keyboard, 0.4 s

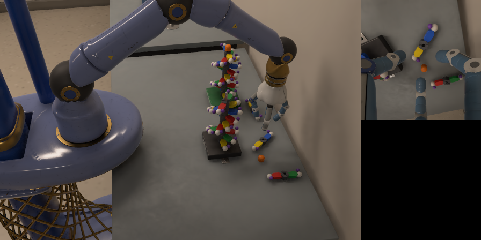R 266 786 826, -1 100 0, 71 1 -71, 52, tips 0 -34 147, 30 17 147, -30 17 146. Base. Camera 1675, 0 69 72, 100 0 0

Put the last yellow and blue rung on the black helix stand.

> d7 f53 s4 e1
